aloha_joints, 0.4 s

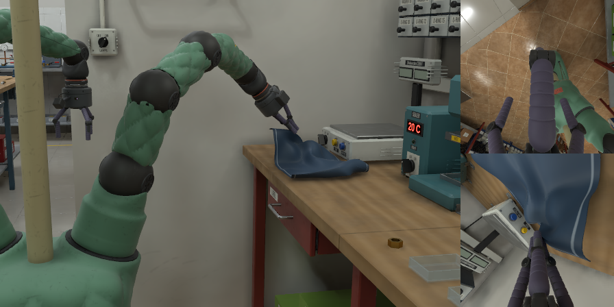R joints 32 0 40 57 -61 55 166, 472 -697 986, 7 -67 -74, -7 74 -67, 2. L joints -33 27 11 82 -18 73 40, 492 -49 974, 0 0 -100, 0 -100 0, 102. Torso joints 61. Camera -1183 -184 1269, 96 -18 -21, -18 -98 1
[-0.578, 0.470, 0.187, 1.426, -0.306, 1.268, 0.701, 1.00, 0.554, 0.002, 0.694, 0.986, -1.059, 0.962, 2.901, 0.02, 0.061]

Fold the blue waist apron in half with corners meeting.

[-0.578, 0.471, 0.187, 1.426, -0.306, 1.268, 0.701, 1.00, 0.550, -0.003, 0.687, 0.988, -1.052, 0.983, 2.893, 0.00, 0.061]
